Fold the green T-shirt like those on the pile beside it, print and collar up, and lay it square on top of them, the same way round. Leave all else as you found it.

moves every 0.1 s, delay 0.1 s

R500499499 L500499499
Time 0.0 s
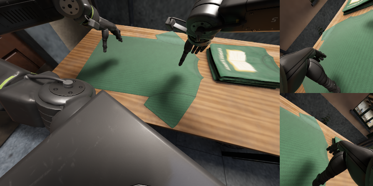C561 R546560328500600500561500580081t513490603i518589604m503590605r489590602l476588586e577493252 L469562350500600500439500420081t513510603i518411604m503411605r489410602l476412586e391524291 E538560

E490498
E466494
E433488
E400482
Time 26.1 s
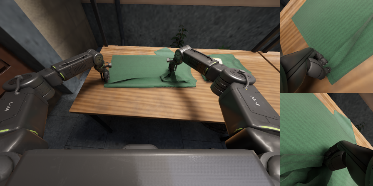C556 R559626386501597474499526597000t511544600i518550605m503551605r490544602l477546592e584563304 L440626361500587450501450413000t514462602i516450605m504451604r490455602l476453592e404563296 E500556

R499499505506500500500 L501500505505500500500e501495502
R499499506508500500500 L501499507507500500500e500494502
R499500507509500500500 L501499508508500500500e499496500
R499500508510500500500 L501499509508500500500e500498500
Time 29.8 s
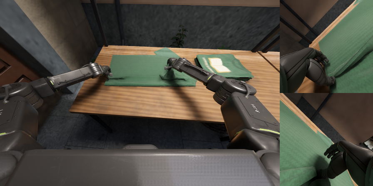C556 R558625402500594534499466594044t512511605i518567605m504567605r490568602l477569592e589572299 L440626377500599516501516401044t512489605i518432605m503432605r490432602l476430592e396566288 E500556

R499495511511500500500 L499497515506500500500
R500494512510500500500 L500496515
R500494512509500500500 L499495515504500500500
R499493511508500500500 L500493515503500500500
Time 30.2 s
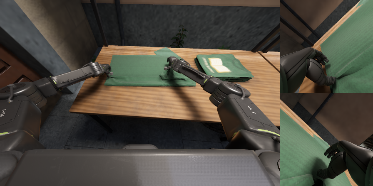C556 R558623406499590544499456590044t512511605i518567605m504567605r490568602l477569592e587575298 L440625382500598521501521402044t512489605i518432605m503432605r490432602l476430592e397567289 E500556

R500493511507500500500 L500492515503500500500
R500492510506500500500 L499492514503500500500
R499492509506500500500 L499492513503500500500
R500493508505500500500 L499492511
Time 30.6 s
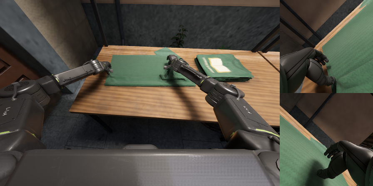C556 R557621410499587550499450587044t512511605i518567605m504567605r490568602l477569592e584577299 L439623387500597524501524403044t512489605i518432605m503432605r490432602l476430592e400567291 E500556

R500494506505500500500 L500493509502500500500
R500496504 L500495506
L500497503
hold
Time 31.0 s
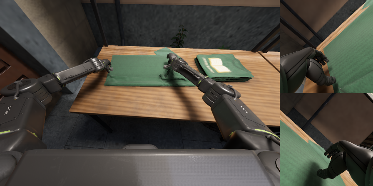C556 R557620413499584554499446584044t512511605i518567605m504567605r490568602l477569592e582578300 L439621390500597526500526403044t512489605i518432605m503432605r490432602l476430592e401566292 E500556

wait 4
R500498498
hold
hold
hold
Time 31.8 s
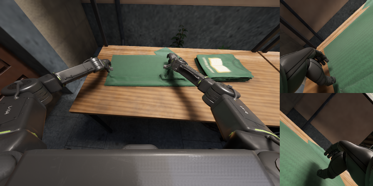C556 R557619413499584554499446584044t512511605i518567605m504567605r490568602l477569592e582578300 L439621390500597526500526403044t512489605i518432605m503432605r490432602l476430592e401566293 E500556

hold
R503493497498500500500 L500496496498500500500
R506488494495500500500 L500492493496500500500
R509482491491500500500 L501488490494500500500
R511478488489500500500 L501485487492500500500
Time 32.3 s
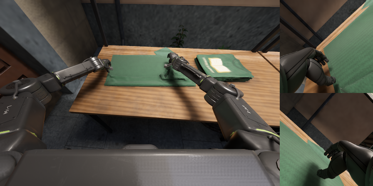C556 R558618412499585552499448585044t512511605i518567605m504567605r490568602l477569592e583576300 L439620389500597524501524403044t512489605i518432605m503432605r490432602l476430592e401566292 E500556

R513475486487500500500 L501483486491500500500
R514473485486500500500 L501482485490500500500
R514473485485500500500 L501482485490500500500e497483502
R514473486485500500500 L501482485490500500500
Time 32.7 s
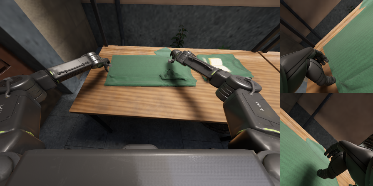C556 R562611408499591541499459591044t512511605i518567605m504567605r490568602l477569592e590568300 L440615385500599515501515401044t512489605i518432605m503432605r490432602l476430592e399562292 E500556

R512476487487500500500e509472501 L501484486491500500500
R510480489489500500500 L501486488492500500500
R506486492
hold
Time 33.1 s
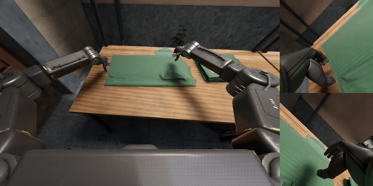C556 R566604405500596528500472596044t512511605i518567605m504567605r490568602l477569592e594559300 L440611381500600505501505400044t512489605i518432605m503432605r490432602l476430592e398557292 E500556

R502496497498500500500
L500499498
hold
R500499498
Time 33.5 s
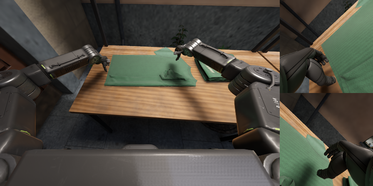C556 R567603404500597526499474597044t512511605i518567605m504567605r490568602l477569592e595557300 L440610380500600504501504400044t512489605i518432605m503432605r490432602l476430592e398556292 E500556

hold
B504499501
B512498503
B521497506
B530496508
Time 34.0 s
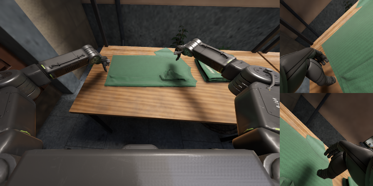C556 R567602404500597526500474597044t512511605i518567605m504567605r490568602l477569592e595557301 L440610381500600504501504400044t512489605i518432605m503432605r490432602l476430592e398557294 E500556

B537495509
B544494511
B548494512
B552493513
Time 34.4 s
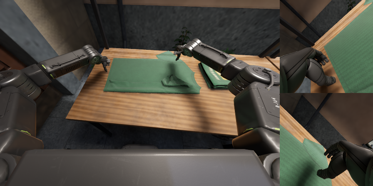C556 R567603404500597526500474597044t512511605i518567605m504567605r490568602l477569592e594557300 L440610380500600504501504400044t512489605i518432605m503432605r490432602l476430592e398557293 E500556

B553493513
B554493514
B553493514
B551493513
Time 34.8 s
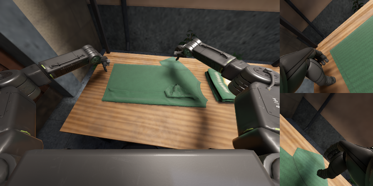C556 R567603404500597526500474597044t512511605i518567605m504567605r490568602l477569592e594557300 L440610380500600504501504400044t512489605i518432605m503432605r490432602l476430592e398556292 E500556

B546494511
B540494510
B533495509
B526496507
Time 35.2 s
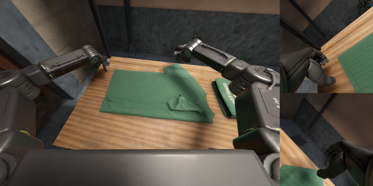C556 R567603403500597526500474597044t512511605i518567605m504567605r490568602l477569592e595557299 L440610380500600504501504400044t512489605i518432605m503432605r490432602l476430592e398556291 E500556

B517498504
B508499502
hold
hold
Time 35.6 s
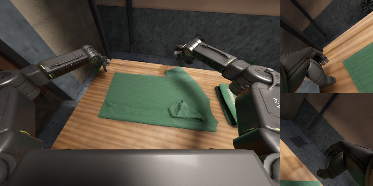C556 R567603403500597526500474597044t512511605i518567605m504567605r490568602l477569592e595557298 L440610379500600503501503400044t512489605i518432605m503432605r490432602l476430592e397556291 E500556

hold
hold
hold
hold
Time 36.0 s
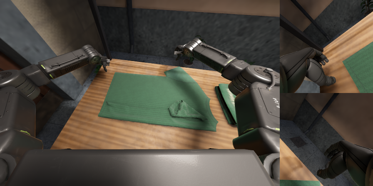C556 R567602404500597526500474597044t512511605i518567605m504567605r490568602l477569592e595557300 L440610380500600504501504400044t512489605i518432605m503432605r490432602l476430592e398556293 E500556

hold
hold
hold
hold
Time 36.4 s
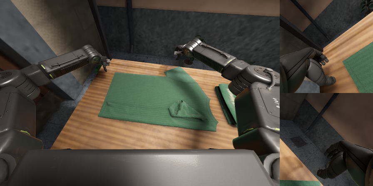C556 R567603404500597526500474597044t512511605i518567605m504567605r490568602l477569592e595557300 L440610380500600504501504400044t512489605i518432605m503432605r490432602l476430592e398556292 E500556

R500500490499499500500
R500501480499498500500
R501502470498497500500
R501503463497496499500
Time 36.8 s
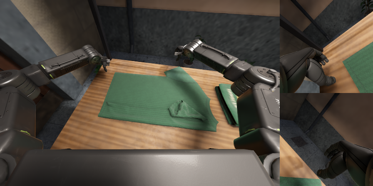C556 R567603401500597525499475597044t512511605i518567605m504567605r490568602l477569592e597557298 L440610380500600504501504400044t512489605i518432605m503432605r490432602l476430592e398556292 E500556

R501505457496495499500
R502506452495495499500
R502506447495494500500
R502506444494494500500e529496469
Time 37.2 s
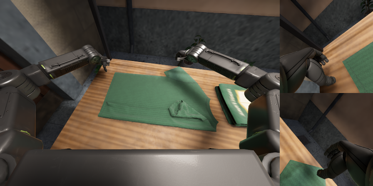C556 R567604388500598522494478597044t512511605i518567605m504567605r490568602l477569592e605557291 L440610380500600504501504400044t512489605i518432605m503432605r490432602l476430592e398556292 E500556

R501506441494493499500e529493466
R501507439494493499500
R501507437494493499500
R502508436493493499500
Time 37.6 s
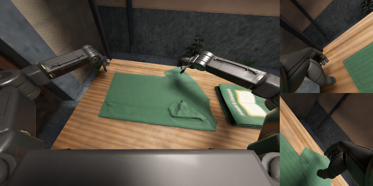C556 R568606371499599517487483598044t512511605i518567605m504567605r490568602l477569592e614556281 L440610380500600504501504400044t512489605i518432605m503432605r490432602l476430592e398557292 E500556

R502507436493493499500
R502507436493492499500
R501507437493492500500
R501507439494493500500
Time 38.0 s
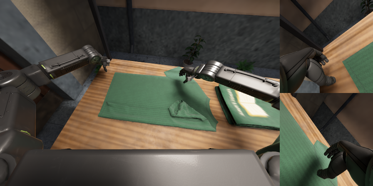C556 R569609352500599511480489597044t512511605i518567605m504567605r490568602l477569592e622554269 L440610380500600504501504400044t512489605i518432605m503432605r490432602l476430592e398557293 E500556

R501507442494493500500
R501506445494494499500
R501506449495494499500
R500505453495495499500
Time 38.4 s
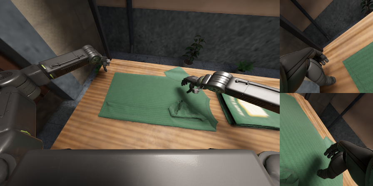C556 R569611334500600505473495596044t512511605i518567605m504567605r490568602l477569592e627552257 L440610380500600504501504400044t512489605i518432605m503432605r490432602l476430592e398557293 E500556

R500505459496495500500
R500503466496496500500
R500502476
hold
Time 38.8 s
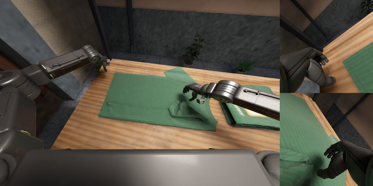C556 R570612322500600501469499595044t512511605i518567605m504567605r490568602l477569592e629550248 L440610380500600504501504400044t512489605i518432605m503432605r490432602l476430592e398557293 E500556

hold
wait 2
R499500499
R498502499500501500500
R498504500500502500500
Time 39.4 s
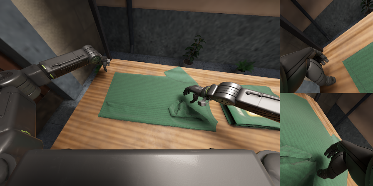C556 R570613320500600500468500595044t512511605i518567605m504567605r490568602l477569592e629549246 L440610380500600504501504400044t512489605i518432605m503432605r490432602l476430592e398557293 E500556

R497506500499503500500
R497506500499504500500
R497507500499504500500
R496507500500505500500
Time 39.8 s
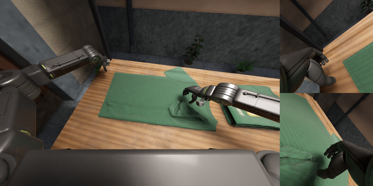C556 R569614320500600499470501595044t512511605i518567605m504567605r490568602l477569592e629550247 L440610380500600504501504400044t512489605i518432605m503432605r490432602l476430592e398557293 E500556

R496507500500505499500
R496507500499505499500
R497506500499505499500
R497506501499505500500
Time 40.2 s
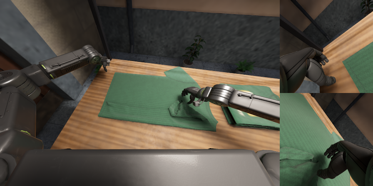C556 R568617320500600499475501597044t512511605i518567605m504567605r490568602l477569592e628551250 L440610380500600504501504400044t512489605i518432605m503432605r490432602l476430592e398557293 E500556

R496506501500505500500
R496507500500505500500
R496507500499505500500
R497507500499505500500
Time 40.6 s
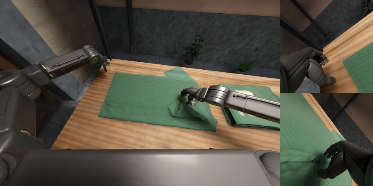C556 R567619321500600498480502598044t512511605i518567605m504567605r490568602l477569592e628553252 L440610380500600504501504400044t512489605i518432605m503432605r490432602l476430592e398557293 E500556

R497507500499506500500
R497507500499507500500
R497507500499507499500e497503512
R497507500499507499500
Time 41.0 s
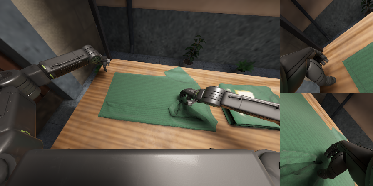C556 R566621321500600497487503599044t512511605i518567605m504567605r490568602l477569592e627554254 L440610380500600504501504400044t512489605i518432605m503432605r490432602l476430592e398557293 E500556

R498507500499508499500
R498507500499507500500
R498507500499506500500
R498507499
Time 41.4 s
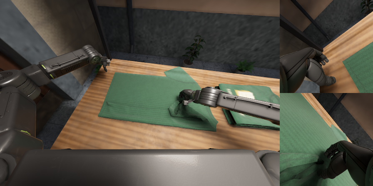C556 R566624321500600495495505600044t512511605i518567605m504567605r490568602l477569592e626555258 L440610380500600504501504400044t512489605i518432605m503432605r490432602l476430592e398557293 E500556

R499508499500503500500
R499507499500503500500
R499506499500503500500
R500504499500503500500
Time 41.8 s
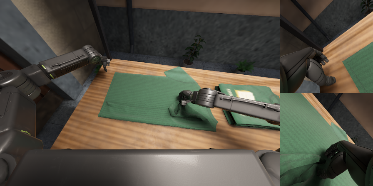C556 R565626321500600495499505600044t512511605i518567605m504567605r490568602l477569592e626557259 L440610380500600504501504400044t512489605i518432605m503432605r490432602l476430592e398557293 E500556

hold
R500501499
hold
hold
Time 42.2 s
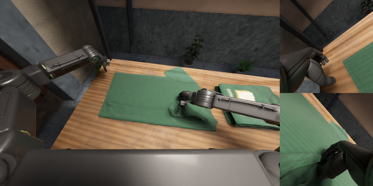C556 R565627321500600495501505600044t512511605i518567605m504567605r490568602l477569592e625557260 L440610380500600504501504400044t512489605i518432605m503432605r490432602l476430592e398557293 E500556

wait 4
Rt500503500i500499500m500499500r500496500l500496500
Rt501508499i500496499m500498499r500494500l500494500
R500499500t500504500i500496500m500496500r500497500l500497500
Rt501509499i500495500m500497500r500496500l500496500
Rt500499500i500499500m500499500r500501500l500501500
